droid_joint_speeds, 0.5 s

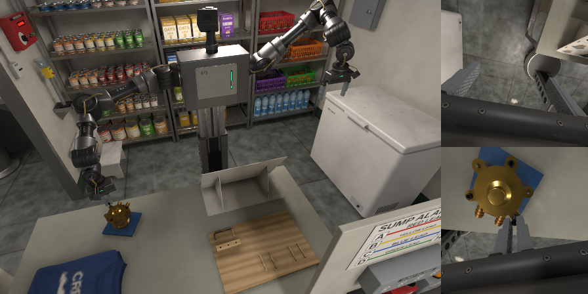R joints 81 70 -109 75 -63 4 -102, 431 -625 141, -1 0 -100, 32 -95 0, 9. L joints -6 131 4 115 -66 35 126, 371 517 482, 0 0 -100, 0 -100 0, 110. Torso joints 940. Base. Camera 1246 -256 1023, -76 18 -63, 25 97 -4

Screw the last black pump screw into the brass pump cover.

[-0.06, -0.03, -0.01, -0.04, 0.06, 0.01, 0.00, 1.00, 0.00, 0.00, 0.00, 0.00, 0.00, 0.00, 0.00, 0.00, 0.000, 0.000, 0.000, 0.000]
